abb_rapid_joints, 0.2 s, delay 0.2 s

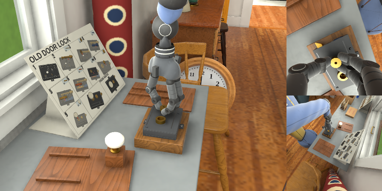R joints 115 33 -116 119 -69 12 38, 661 -131 88, 0 1 -100, -71 71 1, 13, tips 0 -18 176, 15 18 177, -15 18 177. Torso joints 580. Base. Camera 760 706 580, -4 -88 -47, -100 4 0
MoveAbsJ [114.6,33.5,-116.3,118.7,-69.0,12.2,37.8], vmax, fine, tool0;
g_MoveTo 12.9;
Set_thumb [0.0,-17.6,176.1];
Set_index [15.2,17.6,176.8];
Set_middle [-15.2,18.0,177.3];
Set_torso [580.2];
Set_base [0.0,0.0,0.0];

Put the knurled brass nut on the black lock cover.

MoveAbsJ [112.6,34.3,-113.5,119.1,-71.8,11.0,82.3], vmax, fine, tool0;
g_MoveTo 0.2;
Set_thumb [0.0,7.4,163.8];
Set_index [15.2,-2.7,168.3];
Set_middle [-15.2,-2.6,168.7];
Set_base [-0.1,0.1,0.0];
